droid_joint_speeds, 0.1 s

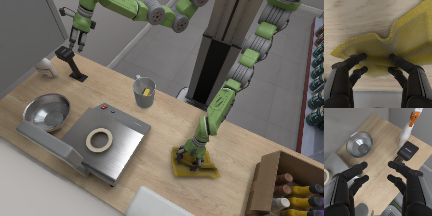R joints 35 37 70 19 142 115 -113, 624 -566 314, 44 -29 -85, -72 -68 -15, 46, tips 18 -31 146, 18 31 147, -18 31 147, -18 -31 146. L joints -7 55 7 32 155 85 68, 778 114 24, 36 -4 -93, 7 100 -1, 50, tips 18 33 147, 18 -34 147, -18 -33 147, -18 33 147. Torso joints 740. Camera 1083 86 909, -49 -21 -84, -46 89 5

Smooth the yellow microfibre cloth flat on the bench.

[0.00, 0.01, -0.01, 0.00, 0.00, 0.00, 0.00, 0.63, 0.000, 0.000, 0.000, 0.000, 0.000, 0.000, 0.000, 0.000, 0.000, 0.000, 0.000, 0.000, 0.00, 0.02, -0.01, -0.02, 0.00, -0.01, 0.01, 0.60, 0.000, 0.000, 0.000, 0.000, 0.000, 0.000, 0.000, 0.000, 0.000, 0.000, 0.000, 0.000, 0.000]
